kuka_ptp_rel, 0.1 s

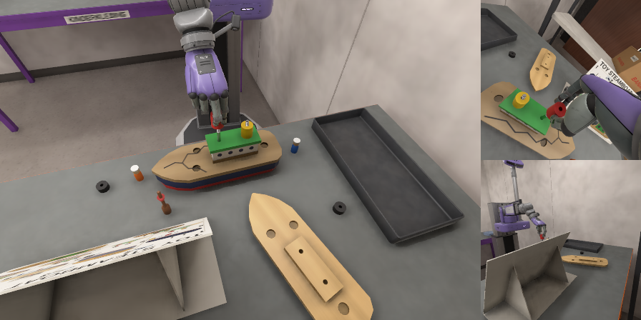R joints 9 92 48 12 -56 -20, 680 -54 203, 0 0 -100, 99 13 0, 23, tips 15 27 122, 24 65 123, 6 66 123, -8 28 66, -17 31 57. Torso joints 709. Base. Camera 1102 -80 574, -61 11 -79, 17 99 1

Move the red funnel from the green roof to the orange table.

PTP_REL {A1 -1.05, A2 0.11, A3 8.8, A4 -3.93, A5 0.55, A6 6.60}
GRIP(8.0)
SET_ring({ring_x 0.1, ring_y 1.1, ring_z -0.8})
